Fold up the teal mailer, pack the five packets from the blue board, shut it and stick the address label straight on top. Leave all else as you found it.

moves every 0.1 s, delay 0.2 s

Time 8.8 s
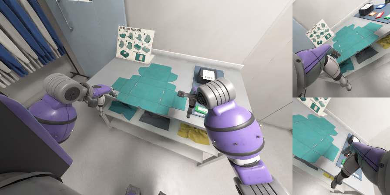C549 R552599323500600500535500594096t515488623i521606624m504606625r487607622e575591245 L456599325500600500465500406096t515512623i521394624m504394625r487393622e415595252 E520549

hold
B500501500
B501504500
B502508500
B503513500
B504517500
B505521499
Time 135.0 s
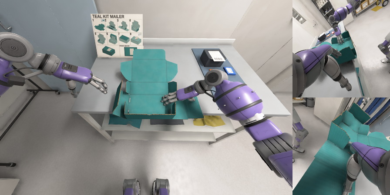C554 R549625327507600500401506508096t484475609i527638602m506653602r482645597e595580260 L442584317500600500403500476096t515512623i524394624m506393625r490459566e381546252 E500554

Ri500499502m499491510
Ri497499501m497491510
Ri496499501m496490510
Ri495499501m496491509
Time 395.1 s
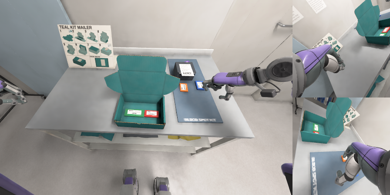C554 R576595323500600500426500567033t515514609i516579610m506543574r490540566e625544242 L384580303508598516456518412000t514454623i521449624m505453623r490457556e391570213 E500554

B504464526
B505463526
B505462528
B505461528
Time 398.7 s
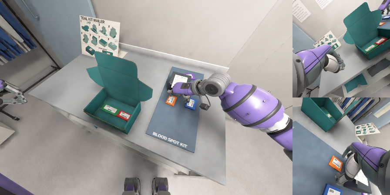C554 R538620334511597522411500546040t515509617i515585618m506543574r490540566e603574258 L384580303508598516456517412000t514454623i521449624m505453623r490457556e389570214 E500554

hold
hold
R502509503
R504518507
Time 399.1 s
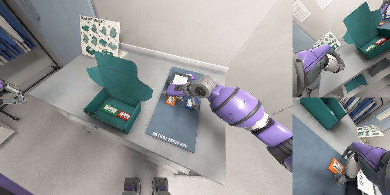C554 R537622336512597523411500545040t515509617i515585618m506543574r490540566e601575259 L384580303508598516456517412000t514454623i521449624m505453623r490457556e389570214 E500554

R503518507
R502512506
R502509504
R502508503
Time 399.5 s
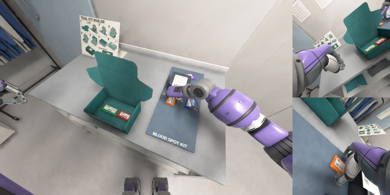C554 R538628338511597523411500545040t515509617i515585618m506543574r490540566e599577259 L384580303508598516456517412000t514454623i521449624m505453623r490457556e389570214 E500554

R500505502
hold
R501503501i499502500
hold
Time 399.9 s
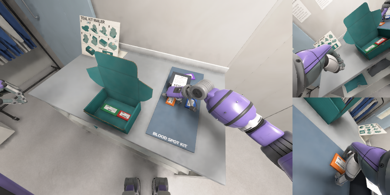C554 R538630339511597523411499545040t515508616i516584618m506543574r490540566e598578260 L384580303508598516456518412000t514454623i521449624m505453623r490457556e389570215 E500554

Rt499502497i499499496
R501504501t500507497i500495499
R501505501t501516498i502484498m500500498r500500498
R500505501t502525495i503476494m500500497r500500497
R502506500i503478493m500500497r500500497
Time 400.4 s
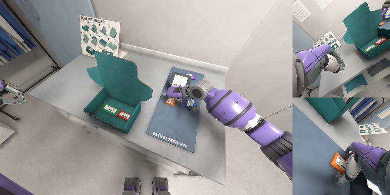C554 R538630340511597524411499545028t516518614i515579616m506543573r490540565e598578260 L384580303508598516456518412000t514454623i521449624m505453623r490457556e389570214 E500554

R503507500t501513496i503483495m500500497r500500497
R503508500t501512497i502485496m500500497r500500497
Rt501511498i502487497m500500497
Rt500510499i501489498m500500497r500501497
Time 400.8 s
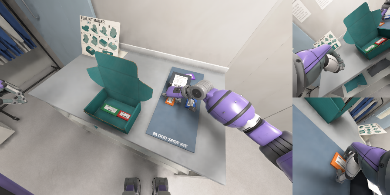C554 R538631340511597524411499545027t516518612i515577614m506543569r490540562e598578260 L384580303508598516456518412000t514454623i521449624m505453623r490457556e389570215 E500554

Rt501508500i502491499m500500497
Rt500506501i501493500m500500497r500501497
Rt500505501i501494500m500500497r500501497
Rm500501498
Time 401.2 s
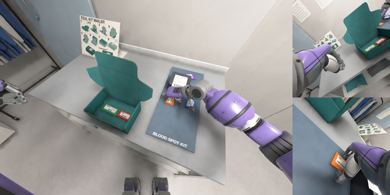C554 R538631340511597524411499545027t516518612i515577614m506543566r490541558e598578260 L384580303508598516456518412000t514454623i521449624m505453623r490457556e389570215 E500554

Rt500504500m500501498r500501498
Ri501494500m500501499r500501499
Rm500501499
Ri501495500
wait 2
R502505498
R501502497
R501499496t500504498i501493498
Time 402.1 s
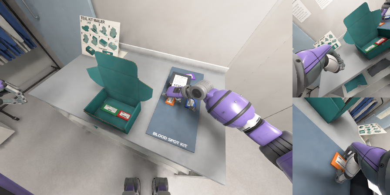C554 R538631340511597524411499545029t516518612i515578614m506545563r490543555e598578260 L384580303508598516456518412000t514454623i521449624m505453623r490457556e389570215 E500554

R500496495
R499492495
R498489496t501506498i501495498
R498486495
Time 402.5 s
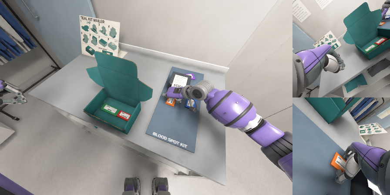C554 R538630338511597523411500545029t515517612i515577613m506545563r490543555e599577259 L384580303508598516456517412000t514454623i521449624m505453623r490457556e389570214 E500554

R497483493
R496478491
R496477490
R498484493
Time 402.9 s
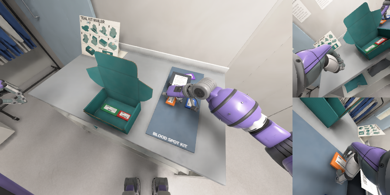C554 R537623336512597523411500545029t516517611i516578613m506545563r490543555e601575259 L384580303508598516456518412000t514454623i521449624m505453623r490457556e389570214 E500554

hold
hold
hold
hold
